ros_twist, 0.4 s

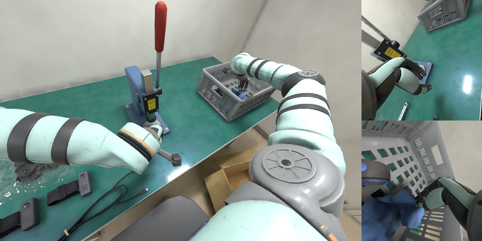R 435 -712 101, -29 1 -96, 3 -100 -2, 0, tips 12 33 105, 18 41 105, 4 41 105. L 350 -130 145, -5 -7 -100, -82 57 0, 23, tips 13 -22 104, 18 -57 105, 3 -57 105. Camera 174 -50 530, 46 -41 -79, -54 -83 12

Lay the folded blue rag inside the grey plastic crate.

right_twist: {linear: {x: 0.002, y: -0.068, z: -0.061}, angular: {x: 0.01, y: -0.12, z: 0.25}}
right_gripper: {position: 0.000}
right_thumb: {thumb_x: 0.000, thumb_y: 0.000, thumb_z: 0.000}
right_index: {index_x: 0.000, index_y: 0.000, index_z: 0.000}
right_middle: {middle_x: 0.000, middle_y: 0.000, middle_z: 0.000}
left_twist: {linear: {x: 0.000, y: 0.000, z: 0.000}, angular: {x: 0.00, y: 0.00, z: 0.00}}
left_gripper: {position: 0.023}
left_thumb: {thumb_x: 0.000, thumb_y: 0.000, thumb_z: 0.000}
left_index: {index_x: 0.000, index_y: 0.000, index_z: 0.000}
left_middle: {middle_x: 0.000, middle_y: 0.000, middle_z: 0.000}
